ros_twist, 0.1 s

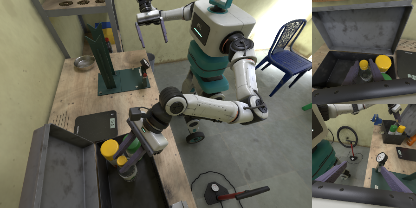R 384 -45 238, -12 74 -67, 99 9 -7, 128. L 632 571 209, 67 27 -70, 38 -93 1, 38. Camera 554 710 673, -14 -58 -80, -97 22 1

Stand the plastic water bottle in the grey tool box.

right_twist: {linear: {x: 0.000, y: 0.000, z: 0.000}, angular: {x: 0.00, y: 0.00, z: 0.00}}
right_gripper: {position: 0.128}
left_twist: {linear: {x: -0.002, y: -0.003, z: 0.003}, angular: {x: 0.00, y: 0.00, z: 0.00}}
left_gripper: {position: 0.043}
